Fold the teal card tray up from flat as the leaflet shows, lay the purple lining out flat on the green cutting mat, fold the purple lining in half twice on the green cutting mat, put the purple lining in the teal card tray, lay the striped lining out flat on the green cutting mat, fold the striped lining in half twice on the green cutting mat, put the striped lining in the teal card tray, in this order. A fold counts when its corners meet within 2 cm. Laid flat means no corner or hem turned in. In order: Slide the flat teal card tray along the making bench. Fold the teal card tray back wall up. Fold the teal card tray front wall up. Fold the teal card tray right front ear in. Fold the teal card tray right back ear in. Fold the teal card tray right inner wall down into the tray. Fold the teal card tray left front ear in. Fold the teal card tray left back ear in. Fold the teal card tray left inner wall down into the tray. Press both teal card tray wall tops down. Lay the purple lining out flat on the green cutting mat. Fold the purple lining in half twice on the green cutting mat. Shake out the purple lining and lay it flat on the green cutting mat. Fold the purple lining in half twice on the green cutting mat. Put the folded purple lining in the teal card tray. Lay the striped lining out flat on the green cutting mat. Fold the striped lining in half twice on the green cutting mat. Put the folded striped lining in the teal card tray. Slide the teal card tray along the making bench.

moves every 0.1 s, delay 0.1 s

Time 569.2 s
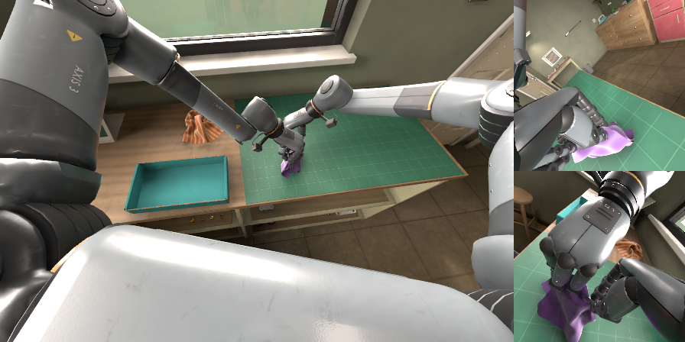C560 R535632357506599492401508515000t516532623i523547624m506547624r487547621e595543294 L531632338509600504401509514000t515466624i524451624m506450626r487452621e442526321 E510560

R495502501500500498500 L495502501500500498500
R494502501 L494502501500500498500
R494502501500500498500 L495503500
R495503501 L495503500499500498500
R495502501499500498500 L495503501499500498500
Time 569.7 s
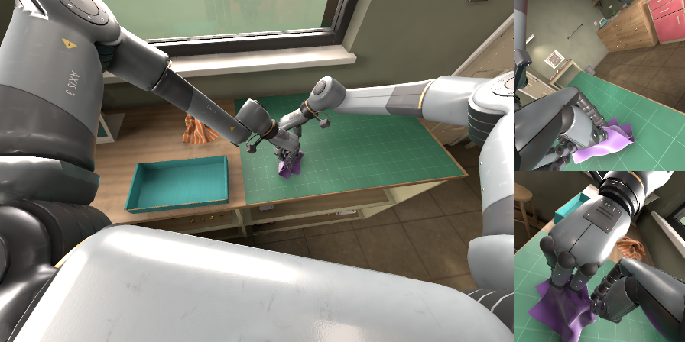C560 R532634358510599492402511515000t516532623i523547624m506547624r487547621e591543297 L528633338513599504402512514000t515466624i524451624m506450626r487452621e436530321 E510560

R496503501 L495503501
R496502501500499498500 L495503501500500498500
R495503500 L495503500
R494503501500500498500 L495503500500500498500
R495503501 L495503500499500498500
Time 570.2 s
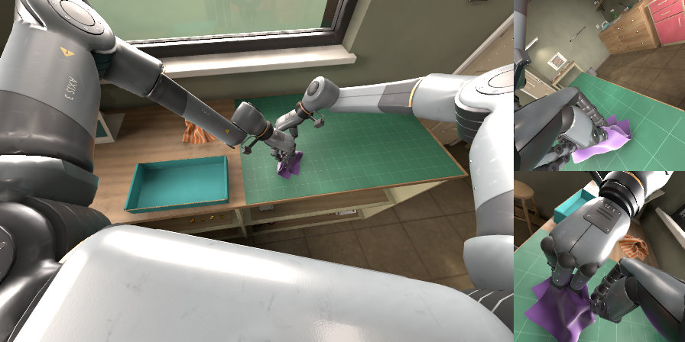C560 R530635358513599491402514514000t516532623i523547624m506547624r487547621e588543298 L526635339516599503402515514000t515466624i524451624m506450626r487452621e433532321 E510560

R495502501500500498500 L494503501499500498500
R495503501500500498500 L494503501500500498500
R495503501500500498500 L495503501500500498500
R495503500500500498500 L495503501
R495503500500500498500 L495503501499500498500
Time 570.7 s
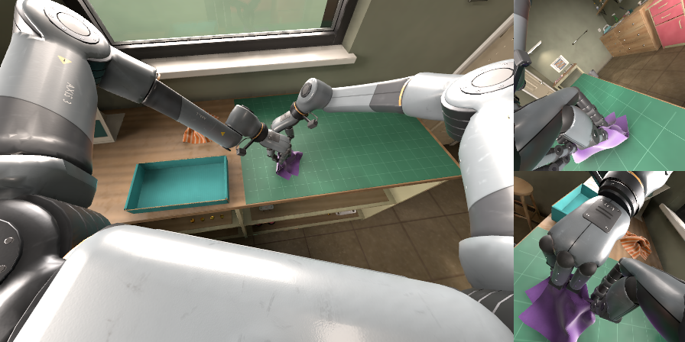C560 R527637359516598491403518515000t516532623i523547624m506547624r487547621e584543300 L523637339520598502403519514000t515466624i524451624m506450626r487452621e429536320 E510560

R495503500500500498500 L495504500
R495503501500500498500 L495503500500500498500
R495503501500500498500 L495503500500500498500
R495504500499500498500 L495504500500500498500
R495503501 L495504501500500498500
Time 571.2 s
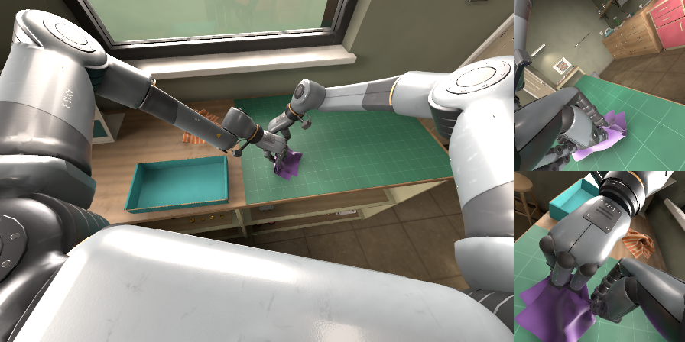C560 R525639359520597490403521515000t516532623i523547624m506547624r487547621e581544301 L520638339523597502404522514000t515466624i524451624m506450626r487452621e426539320 E510560

R496503501500500498500 L495503501
R495504501 L495503501499499498500
R495503501500500498500 L495504500
R495503500500500498500 L495504500500500498500
R495503501500499498500 L495503501500500498500
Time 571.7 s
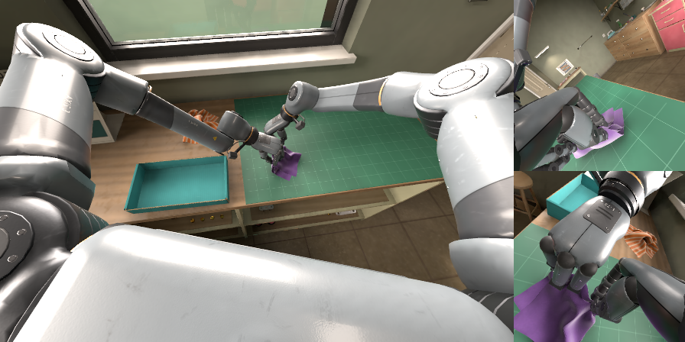C560 R522641359523597489404525515000t516532623i523547624m506547624r487547621e576545303 L518640340526597501404526513000t515466624i524451624m506450626r487452621e422542319 E510560

R496504501500500498500 L495503501500500498500
R496504501500500498500 L496504501500500498500
R496503501500500498500 L495504501499500498500
R496503500499500498500 L495504500499500498500
R495503501500500498500 L495503500500500498500
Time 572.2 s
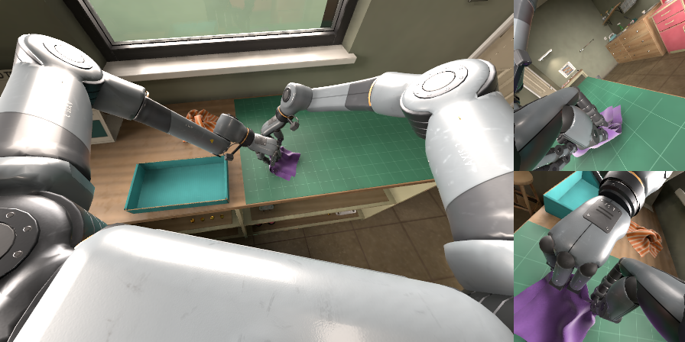C560 R520643360527596489405528515000t516532623i523547624m506547624r487547621e572546304 L515642340530595501405529514000t515466624i524451624m506450626r487452621e420545318 E510560

R495503501500500498500 L495503501500500498500
R495503500500500498500 L495504501500500498500
R495503501500500498500 L495504500500500498500
R496503501500500498500 L495503500499500498500
R496504500499500498500 L495504500499500498500
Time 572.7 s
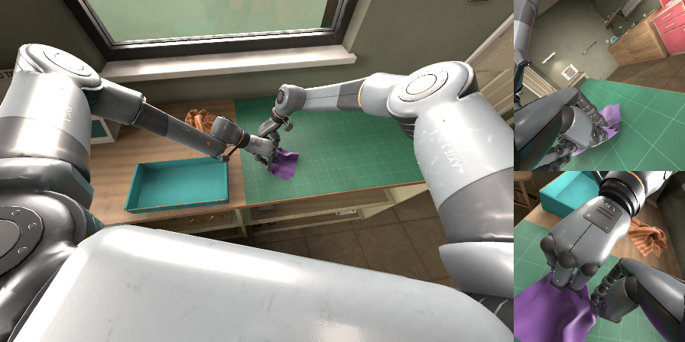C560 R517644360530595489406532515000t516532623i523547624m506547624r487547621e568547304 L513644341534594501407533514000t515466624i524451624m506450626r487452621e418548317 E510560

R496504501499500498500 L495504500
R495504501500499498500 L496503500500500498500
R496503501 L496503500
hold
hold
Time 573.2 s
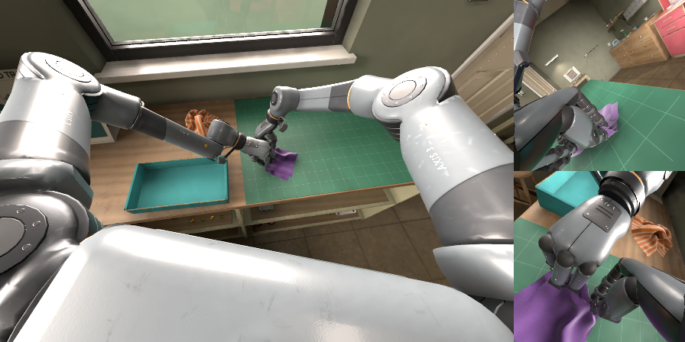C560 R515647361534593488407535514000t516532623i523547624m506547624r487547621e564549305 L511646341537593500408536514000t515466624i524451624m506450626r487452621e416550316 E510560

hold
hold
hold
Rt502513496i500498499m500502499r500505500 Lt503484495i500501500m500502497r500496500
Rt501501499i501511502m500510500r499512501 L500500500t502499498i501490501m500489500r499483502
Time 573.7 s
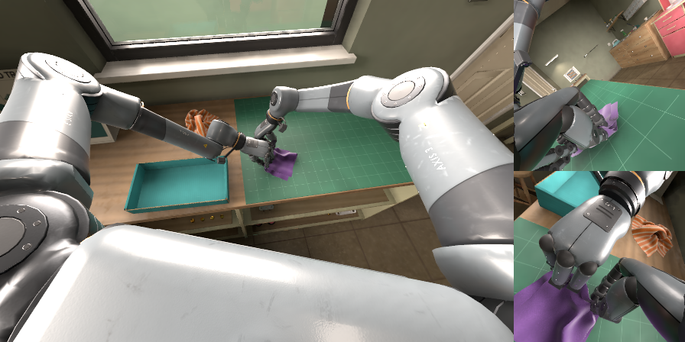C560 R515647361534593488407535514000t516533623i523547624m506547624r487548621e564549305 L510646341537593500408536514000t515466624i524451624m506449626r487451621e416550316 E510560

Rt501491500i502520502m500520501r498521501 Lt502510500i502479501m500482499r498481500
Rt501488501i502524501m500524502 Lt501514500m500481499
Rm500516501r499509499 Lt500514501i501485499m500488499
Rt500495500r499506499 Lt500506500i501494499r499494499
Ri500503499m500501499
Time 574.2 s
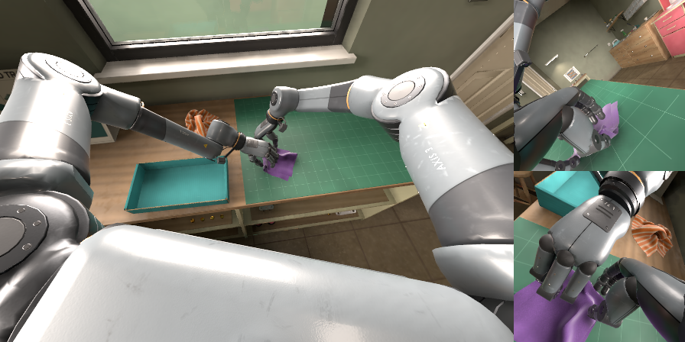C560 R515647361534593488407535514032t517522624i526571625m506571625r486568621e564549305 L510646341537593500408536514032t517478624i526430625m506429625r486432621e416550316 E510560

hold
hold
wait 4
R500499500
R500495500 L498496500
R500490501500501501500 L495493501500499501500
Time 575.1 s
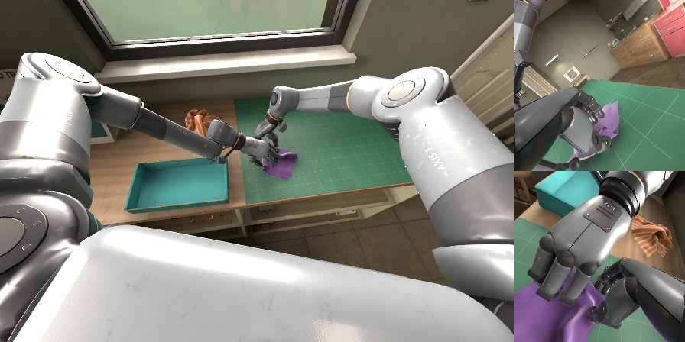C560 R515646361534593488407535514033t517522623i526572624m506572625r485572621e564549305 L510646341537593500408536514034t517479624i526428625m506428625r485428621e416549316 E510560

R500486502 L493490501499499502500
R500484502500501502500 L493489500499499502500
R503482502501503504500 L493487501499497503500
R506481502502505505500 L492486500499496505500
R509481501502506506500 L493484499499495506500
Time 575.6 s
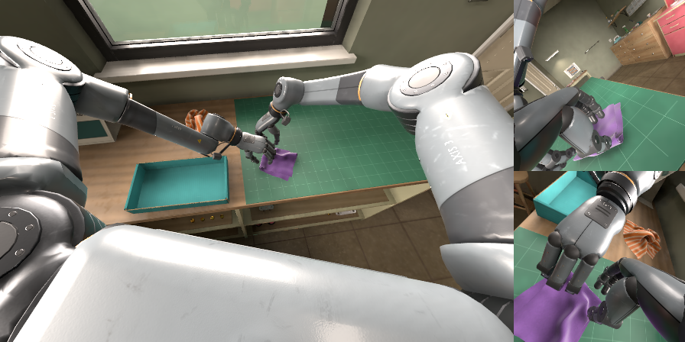C560 R516637362528595489406530519033t517522623i526572624m506572625r485572621e569543304 L506639341531595500405531509034t517479624i526428625m506428625r485428621e413542314 E510560

R510482500502506506500 L493483499499495506500
R512484500503506505500 L493484500499494506500
R513486499503507505500e521485492 L493485500499494506500
R515489498503507505500 L493487499499494505500
R517492498503507504500 L494488498499494504500
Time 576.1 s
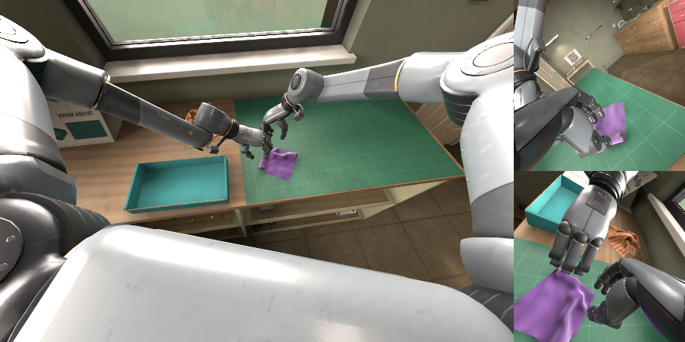C560 R522629362517598491407519532033t517522623i526572624m506572625r485572621e582535300 L502631341521598501402521497034t517479624i526428625m506428625r485428621e411531311 E510560

R517494498503507504500 L495489499500493504500
R516495497503507504500 L495490499500493503500
R515495497503507504500 L496492499500493503500
R513495497503506503500 L496493499500494502500
R511496498502504503500 L497493499500496502500
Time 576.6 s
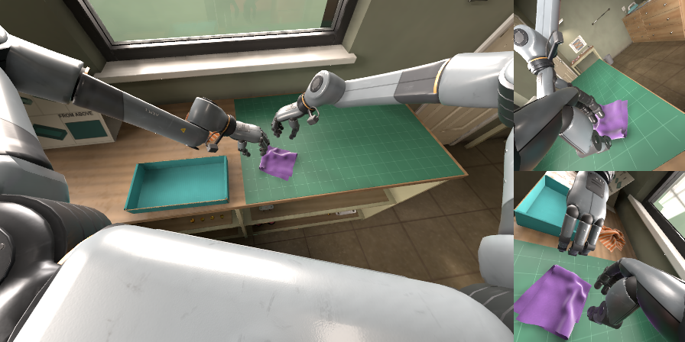C560 R530626360509599495411510544033t517522623i526572624m506572625r485572621e592532294 L499626341515599503402516485034t517479624i526428625m506428625r485428621e407527307 E510560

R510497498501503502500 L497495499500497501500
L499497499
hold
R500500500
hold
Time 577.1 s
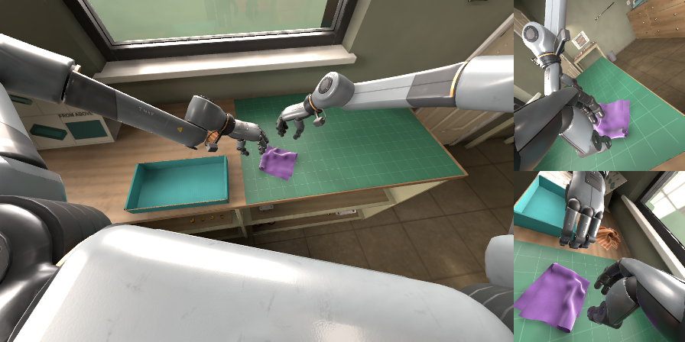C560 R532625360507600496412508547033t517522623i526572624m506572625r485572621e595532292 L498625340514599504403515482034t517479624i526428625m506428625r485428621e406526306 E510560

Rt500497500i500502500m500503500r500503500 L500500500
R500501499t500492500i501508500m500508500r499508500 L499500500500499501500
R499504499499499500500t500487500i501513500m500513500r499512500 L498500499
R497506498499498499500t500488500i501511500m500512500r499512500 L497500497500498500500
R496507498498497498500m500507500 L496500497500497500500
R496508498498496498500 L495500496499496501500
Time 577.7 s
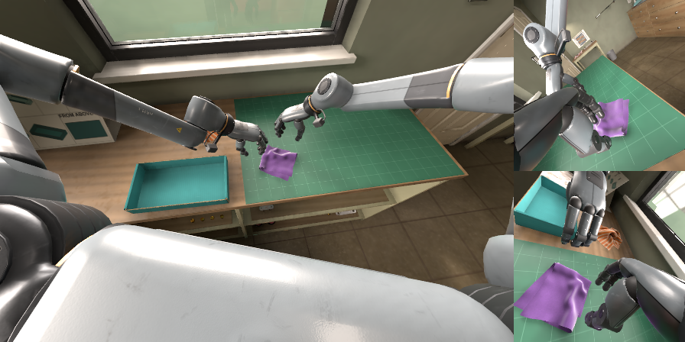C560 R532627359508600495411509545056t517511623i527583625m506583625r484583621e594532293 L497625340513599504403514481034t517479624i526428625m506428625r485428621e405526305 E510560

R496509497497496499500i500501500 L495500495499495501500
R497510497497496498500 L495500495500495500500
R497510498497496498500 L495500495500495500500
R496511498497496498500 L494500495500495501500
R495511497497496498500 L494500495500495501500
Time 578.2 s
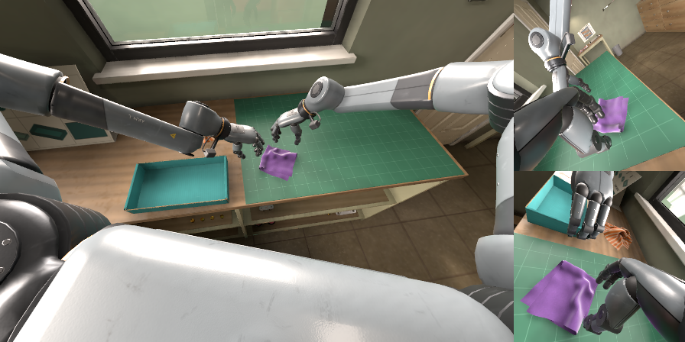C560 R530632358512599491409514538062t517507623i527586625m506586625r484586621e591536296 L494625338512599504405513472034t517479624i526428625m506428625r485428621e399529301 E510560

R496510497498496498500 L495500495500495501500
R497510497498496498500 L494500496500496501500
R496511498498497499500 L495499495500496500500
R496511499498497499500 L495500495500495500500
R495510499 L495500496500496501500
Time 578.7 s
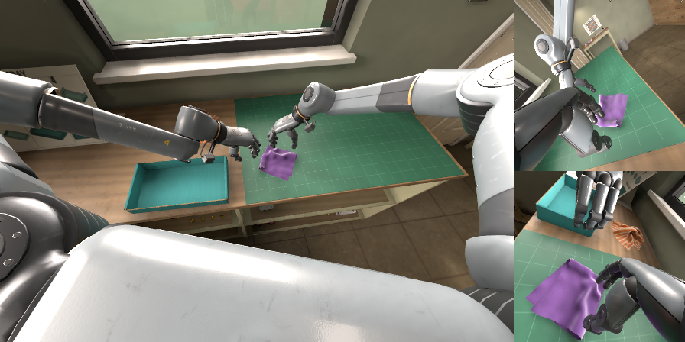C560 R528638357516598487407519531062t517507623i527586625m506586625r484586621e586540299 L491625335511599505408512464034t517479624i526428625m506428625r485428621e395532297 E510560

R496509500 L495500497500496501500
R496508499 L497500497500497500500
R497506500 L498500497499498500500
hold
hold
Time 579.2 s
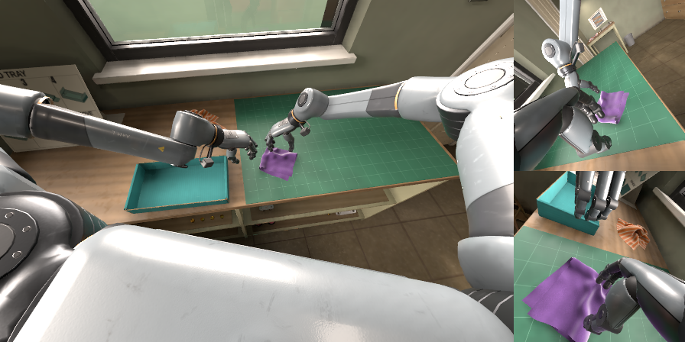C560 R526643357517598486406520529062t517507623i527586625m506586625r484586621e584544300 L489625333509599505410511457034t517479624i526428625m506428625r485428621e392533294 E510560

R500500500
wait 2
R498502500
R497503500
R496504501
R496504501
